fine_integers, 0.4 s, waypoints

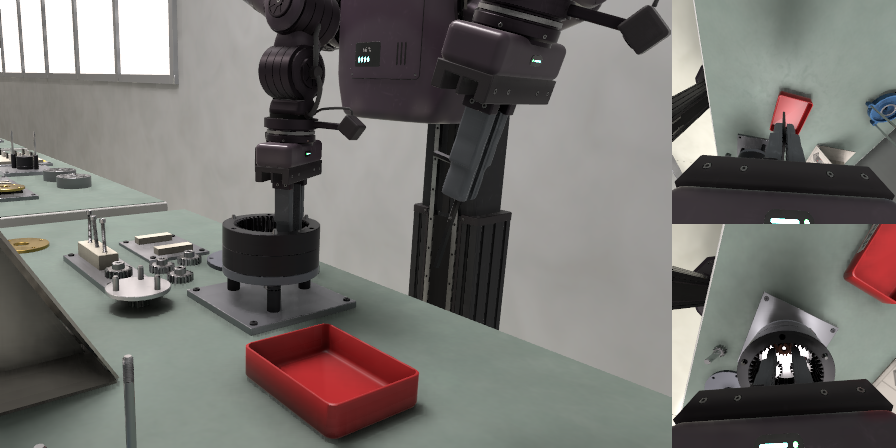R 392 99 104, 0 0 -100, 87 49 0, 20. L 460 428 222, 4 -26 -97, 99 14 0, 5. Base. Camera 855 725 293, -64 -74 -22, -76 65 4
39155,9872,10411,-15826,-27101,-7,2041,45952,42802,22226,19190,22183,-2551,462,0,0,0

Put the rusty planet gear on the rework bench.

39231,9874,8919,-15827,-27094,-12,2040,45965,42787,22240,19192,22184,-2550,0,-2,4,2
